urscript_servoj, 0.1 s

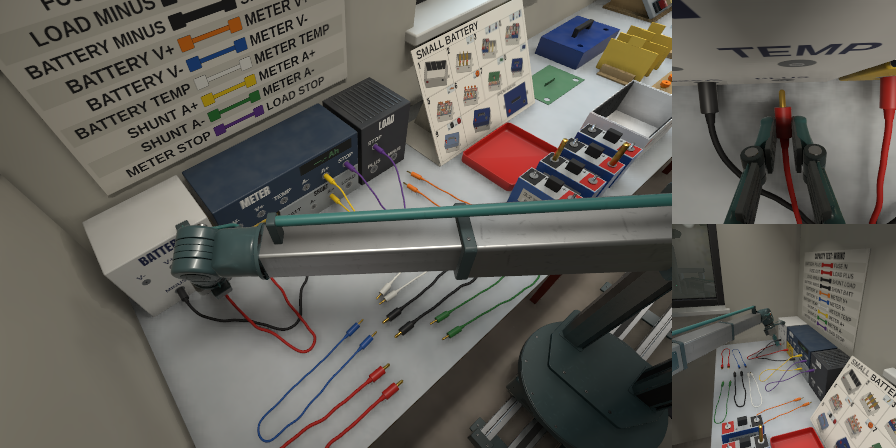R joints 39 87 250 250 -17 -73 53, 798 -687 48, 1 -36 -93, -100 -1 -1, 14. Torso joints 680. Base. Camera 789 -235 700, -33 -51 -80, -79 61 -6
servoj([0.6819, 1.5191, 0.250, 0.250, -0.2883, -1.2815, 0.9319])
rq_move(217)
set_torso([0.680])
set_base([0.000, 0.000, 0.0000])

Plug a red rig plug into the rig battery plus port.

servoj([0.6873, 1.5172, 0.252, 0.252, -0.2871, -1.2785, 0.9271])
rq_move(255)
set_base([0.000, 0.000, -0.0006])
